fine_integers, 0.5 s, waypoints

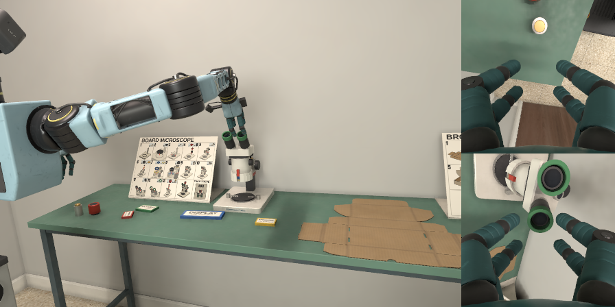R 607 -474 1112, 58 0 -81, 78 27 56, 40, tips 19 -28 131, 19 28 131, -19 28 131, -19 -28 131. L 444 250 957, 0 0 -100, -98 -18 0, 40, tips 18 28 131, 19 -28 131, -19 -28 131, -19 28 131. Base. Camera -525 -865 1262, 92 35 -20, 34 -94 -7
60749,-47412,111191,15697,20718,5032,3987,1874,-2809,13135,1857,2797,13112,-1857,2808,13120,-1857,-2838,13113,44363,24990,95671,-24133,20110,11,3951,1843,2801,13117,1857,-2770,13077,-1857,-2759,13123,-1857,2803,13130,0,0,0

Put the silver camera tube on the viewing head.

50859,-46946,110447,17723,23351,2216,3999,1879,-2806,13139,1857,2771,13084,-1857,2804,13163,-1857,-2811,13107,44902,19920,87692,-25883,17835,-12,4033,1843,2817,13120,1857,-2865,13118,-1857,-2780,13128,-1857,2783,13144,-10,10,2
